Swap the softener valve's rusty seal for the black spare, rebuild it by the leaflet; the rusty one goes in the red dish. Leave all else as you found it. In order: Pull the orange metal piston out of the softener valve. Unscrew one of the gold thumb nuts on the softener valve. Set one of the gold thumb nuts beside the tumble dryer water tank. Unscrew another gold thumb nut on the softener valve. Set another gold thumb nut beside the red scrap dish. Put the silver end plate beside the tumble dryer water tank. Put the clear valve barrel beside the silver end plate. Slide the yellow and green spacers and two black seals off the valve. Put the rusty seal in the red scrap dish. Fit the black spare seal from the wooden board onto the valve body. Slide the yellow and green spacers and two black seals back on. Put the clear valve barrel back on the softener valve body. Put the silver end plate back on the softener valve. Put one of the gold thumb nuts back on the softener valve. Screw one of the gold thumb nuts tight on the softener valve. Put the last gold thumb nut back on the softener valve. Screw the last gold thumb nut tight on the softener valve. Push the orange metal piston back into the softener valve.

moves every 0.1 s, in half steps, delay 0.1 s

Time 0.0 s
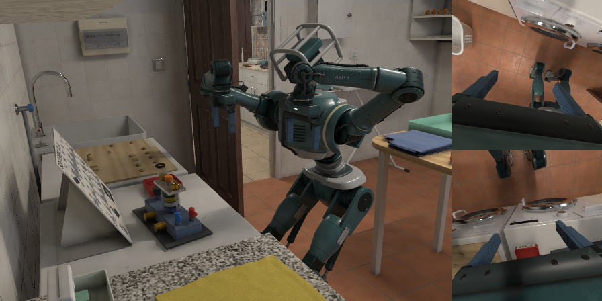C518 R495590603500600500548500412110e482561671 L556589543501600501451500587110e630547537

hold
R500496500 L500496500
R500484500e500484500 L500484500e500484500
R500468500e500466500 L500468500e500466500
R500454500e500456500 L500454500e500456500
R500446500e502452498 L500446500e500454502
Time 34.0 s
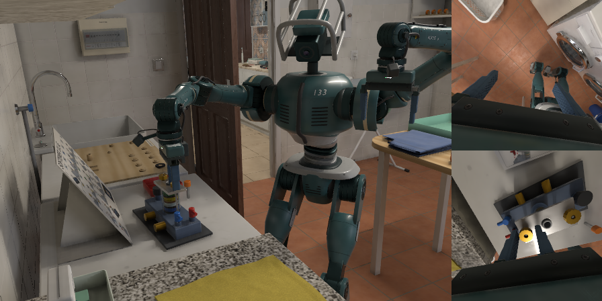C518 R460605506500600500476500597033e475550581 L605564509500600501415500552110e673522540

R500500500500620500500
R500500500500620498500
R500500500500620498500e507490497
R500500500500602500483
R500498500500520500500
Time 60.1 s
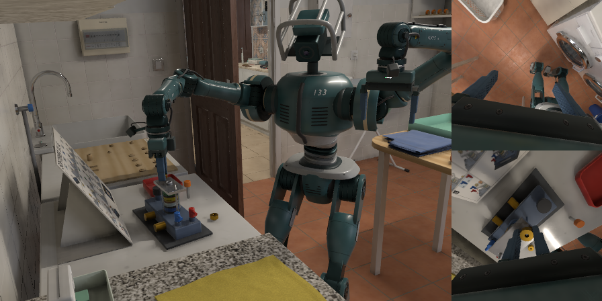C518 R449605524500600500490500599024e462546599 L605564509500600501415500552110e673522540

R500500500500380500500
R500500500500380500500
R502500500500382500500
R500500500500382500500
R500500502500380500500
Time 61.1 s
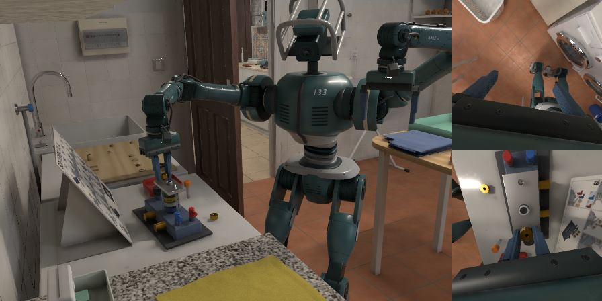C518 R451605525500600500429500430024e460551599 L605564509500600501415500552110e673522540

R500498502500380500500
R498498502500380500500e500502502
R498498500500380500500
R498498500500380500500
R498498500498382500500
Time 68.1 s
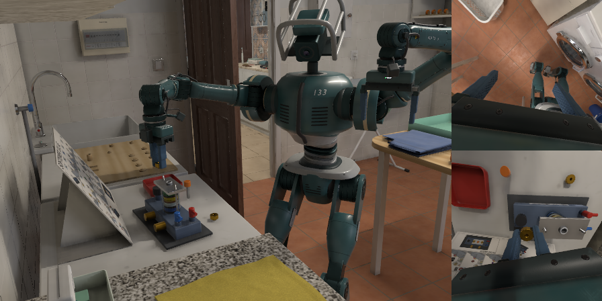C518 R445600537500600499566500425025e455551609 L605564509500600501415500552110e673522540

R476546562500602498500
R478552557502604498500
R481556551502604500500
R486564544500602500500e491518543
R490572537500602500500e493520533
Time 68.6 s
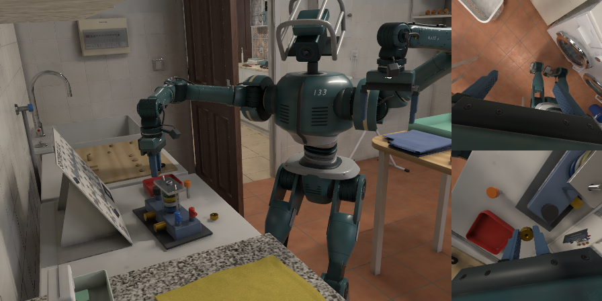C518 R440614553500600500475500403025e450556625 L605564509500600501415500552110e673522540

R490578528500598500500e495522523
R492580519500586500500e496526509
R498566510500558500500e498520502
R499548504500530500500
R502534502500512500500
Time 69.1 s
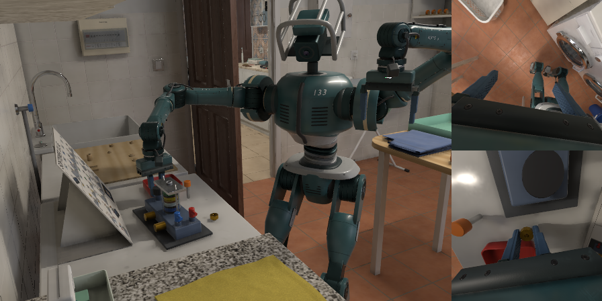C518 R438634558500600500417500445025e449562630 L605564509500600501415500552110e673522540

R502526500
R500514500
hold
hold
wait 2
R500502500500500500515
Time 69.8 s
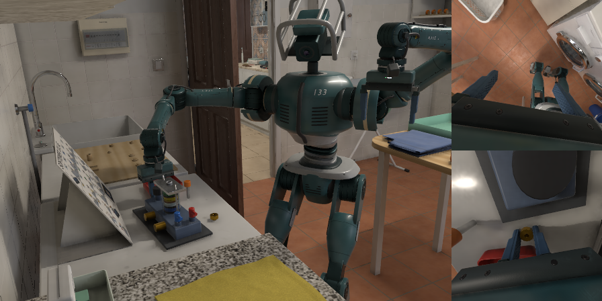C518 R438638558500600500415500447025e448564630 L605564509500600501415500552110e673522540

hold
hold
hold
R500486498
R500464498
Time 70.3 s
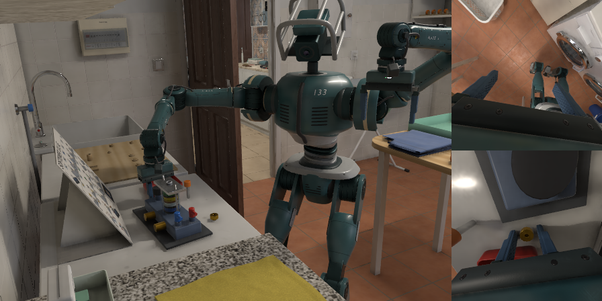C518 R438639558500600500415500447040e448564630 L605564509500600501415500552110e673522540

R503438495500500500530
R506418489
R511408478
R515410460e509464467
R520418443500500500500e514462446
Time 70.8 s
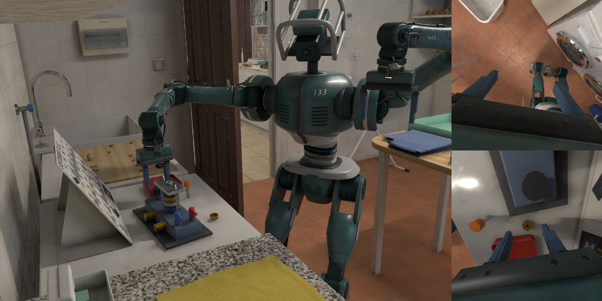C518 R440621555500600500415500447062e449558630 L605564509500600501415500552110e673522540

R528426426e520466429
R532438417e526472418
R535452413e533476415
R537464412
R538474410
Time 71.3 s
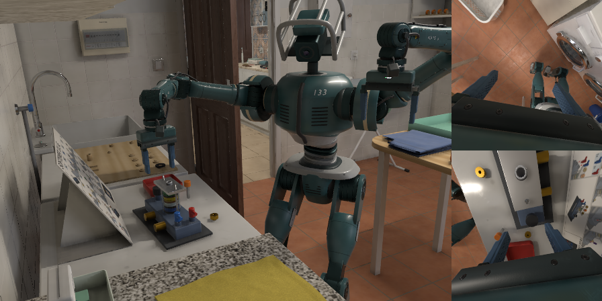C518 R447603536500600500415500447070e455550610 L605564509500600501415500552110e673522540

R536488418
R529500433
R518506457
hold
hold
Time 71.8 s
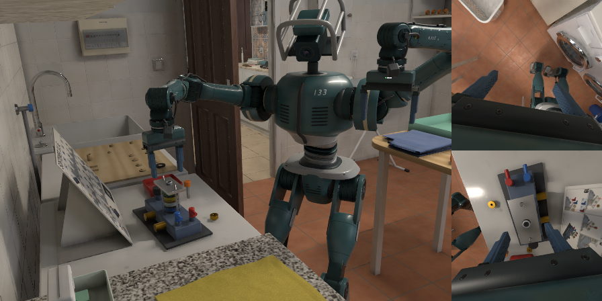C518 R456599516500600500415501447070e466550590 L605564509500600501415500552110e673522540

hold
hold
R501522496
R503542495
R503542497
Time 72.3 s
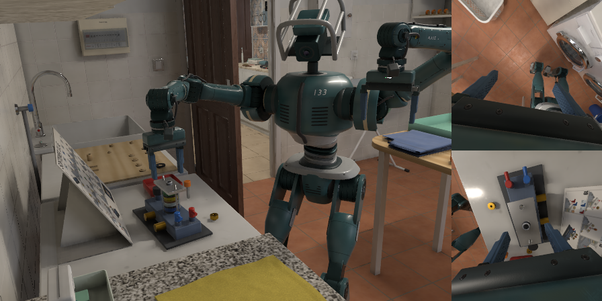C518 R456601516500600500415500447070e466550590 L605564509500600501415500552110e673522540

R500530498500502500476
R500516500
hold
hold
hold
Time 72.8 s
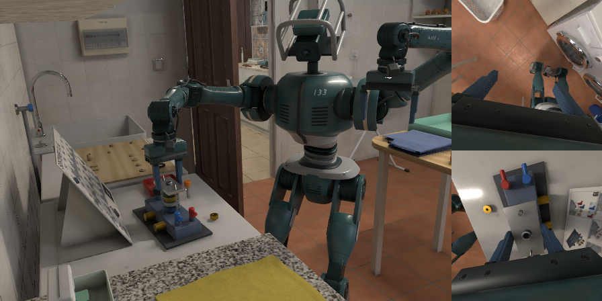C518 R456608515500600500414500448054e466554590 L605564509500600501415500552110e673522540

hold
R500496500
R500472500500500500490
R502448502
R512442511
R523454525
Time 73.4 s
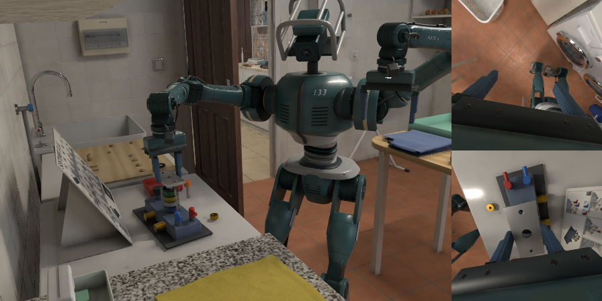C518 R457601516500600500415500448053e466551590 L605564509500600501415500552110e673522540

R542480550
R560506572500500500500e459484575
R569534580e462494574
R568558576e468508561
R556582561
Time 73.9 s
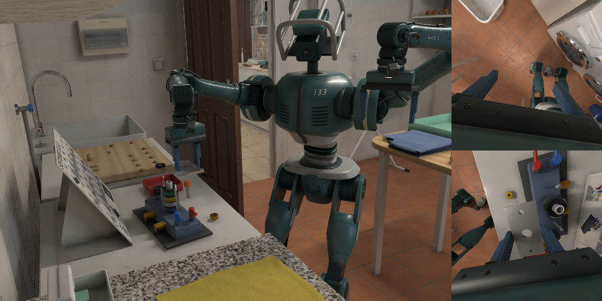C518 R471602532499600499415499448053e458546605 L605564509500600501415500552110e673522540

R543600548
R530610533
R521610519
R512590509
R505564503
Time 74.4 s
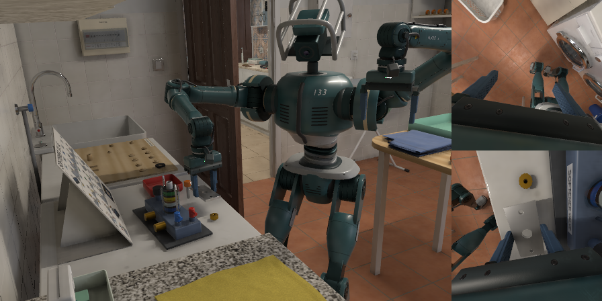C518 R480629542500600500415500448053e454556611 L605564509500600501415500552110e673522540

R500542500e502510492
R498532500e501508494
R500518500
hold
hold
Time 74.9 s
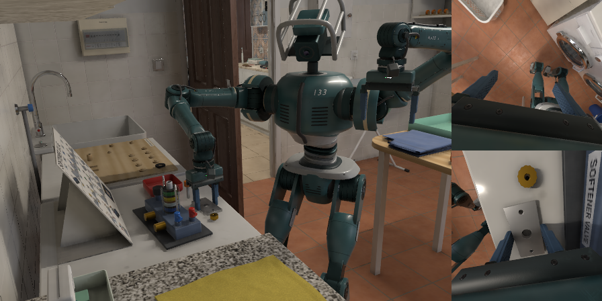C518 R480639542500600500415500448053e454561609 L605564509500600501415500552110e673522540

R500502500500500500515
hold
hold
hold
R500496500
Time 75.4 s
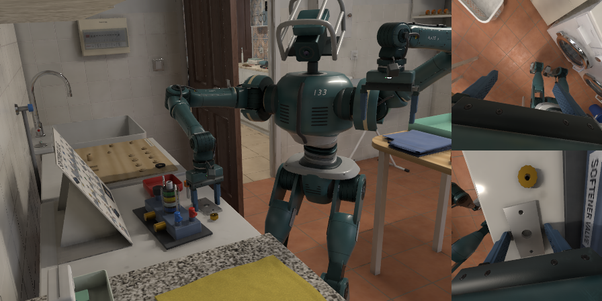C518 R480639542500600500415500448068e454561609 L605564509500600501415500552110e673522540

R498472500
R496442499
R493414494
R488396489
R480390479
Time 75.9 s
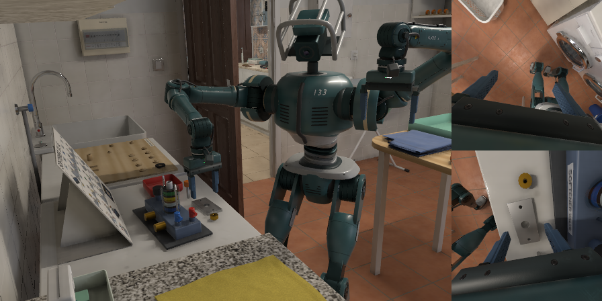C518 R479625541500600500415500448068e454556611 L605564509500600501415500552110e673522540

R472394467e515458487
R461408453e523462470
R450422440e528472457
R438448429
R431474424
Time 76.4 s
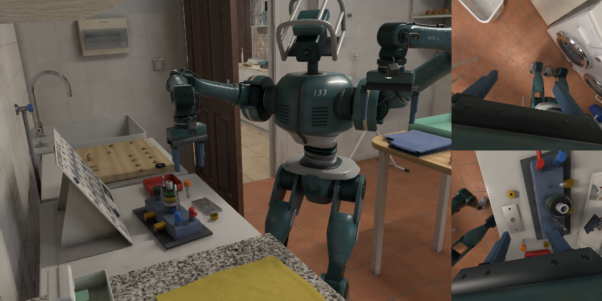C518 R468599529500600500415500448068e458546605 L605564509500600501415500552110e673522540

R441500432
R456516450
R475516472
hold
R498504500
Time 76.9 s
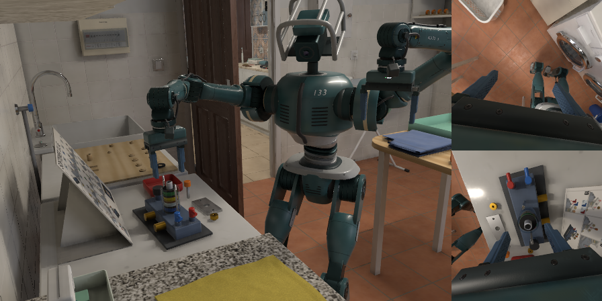C518 R457599516500600500415500448068e467549590 L605564509500600501415500552110e673522540

hold
R498502500
hold
R498510500
R498530498
R497550497
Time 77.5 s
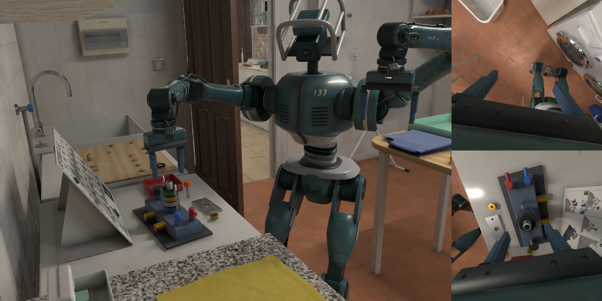C518 R456600516500600500415500448068e466550590 L605564509500600501415500552110e673522540

R496560499
R498558502
R500542500
R500524500
R502510500
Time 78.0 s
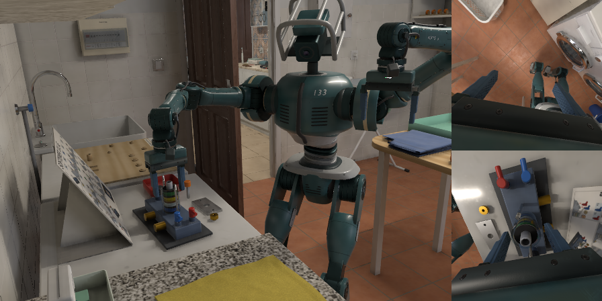C518 R456614516500600500415500448068e465556590 L605564509500600501415500552110e673522540

hold
hold
R500500500500500500476
hold
hold
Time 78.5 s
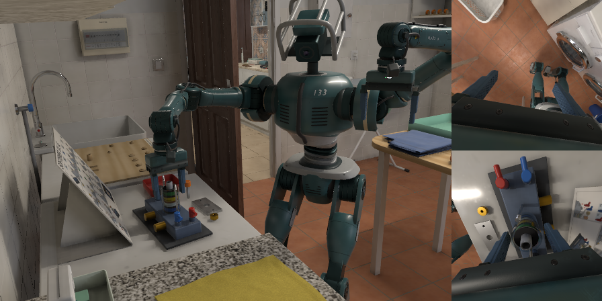C518 R456615516500600500415500448063e465557590 L605564509500600501415500552110e673522540

hold
hold
hold
R500490500
R500466500500500500490
R502446500
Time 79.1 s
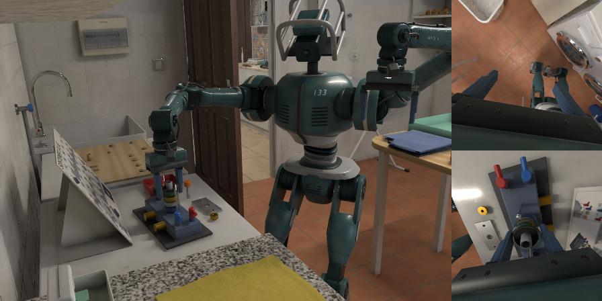C518 R456614516500600500415500448052e465557590 L605564509500600501415500552110e673522540

R502438500
R500436500
R498434500
R500434502
R500434500
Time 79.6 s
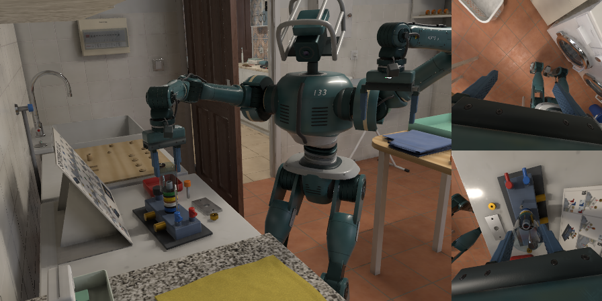C518 R456597516500600500415500448052e467550590 L605564509500600501415500552110e673522540

R505444505
R518462520
R534484540e473476547
R552510560e460482571
R562532571
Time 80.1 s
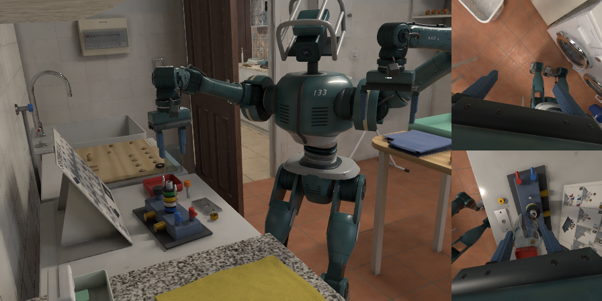C518 R461587522499600500415499448052e466543594 L605564509500600501415500552110e673522540

R564550573
R557568568
R549584558
R538594543
R525598526
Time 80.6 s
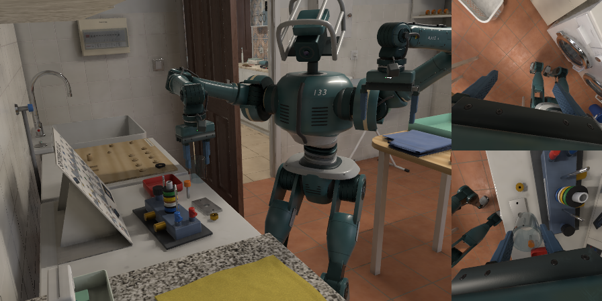C518 R477604539499600500415499448052e456546611 L605564509500600501415500552110e673522540

R515588514
R507564506e497520497
R502544502
R500530500
R500522500
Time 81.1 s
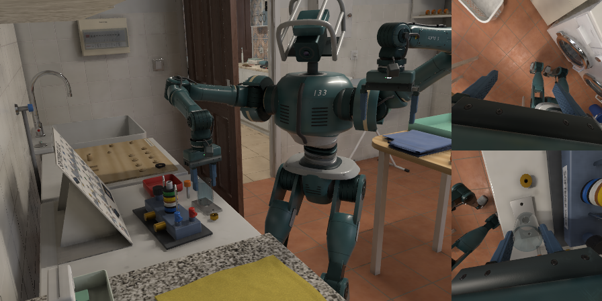C518 R479623542500600500415500448052e454553612 L605564509500600501415500552110e673522540

hold
hold
hold
R500500500500500500515
hold
